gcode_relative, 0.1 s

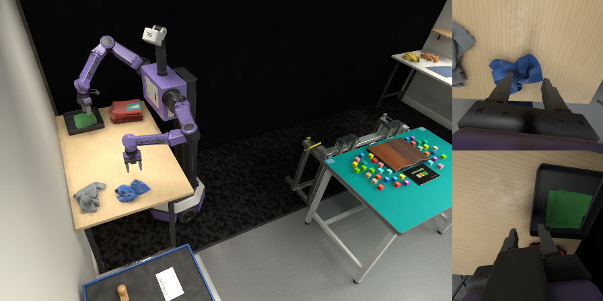R 499 -285 988, 6 -3 -100, 21 -98 4, 44. L 413 353 942, 0 0 -100, -97 24 0, 60. Base. Camera 761 1651 2219, -47 -60 -65, -83 56 8

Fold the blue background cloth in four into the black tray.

T1 G91 G1 X1.3 Y13.2 Z1.7 A1.1 B-0.9 C2.8 S44.0
T2 G91 G1 X0.5 Y0.1 Z-3.4 A-0.1 B0.0 C0.2 S59.9
